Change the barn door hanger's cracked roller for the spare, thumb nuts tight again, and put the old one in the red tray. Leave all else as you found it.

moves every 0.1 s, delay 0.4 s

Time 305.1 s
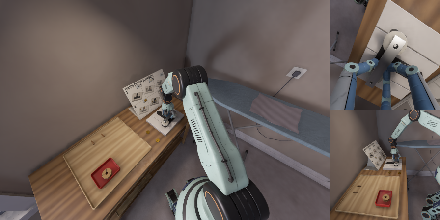C549 R511678388510599493424513564016t500475647i507509642m493509642e524558331

R500502500
R500502500
R500502500
R500502500
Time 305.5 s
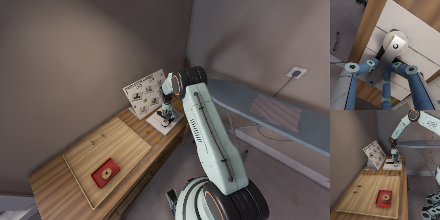C549 R511679388511599493424513564016t500475647i507509642m493509642e524559332

R500503500
R500503500
R500502499
R501502499
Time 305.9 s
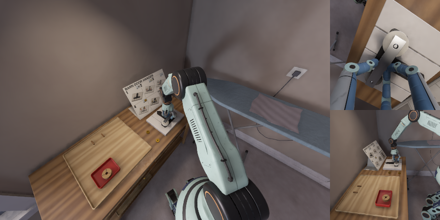C549 R511681388511599493424513564016t500475647i507509642m493509642e524559332

R501502500
R500502500
R500502500
R500503500
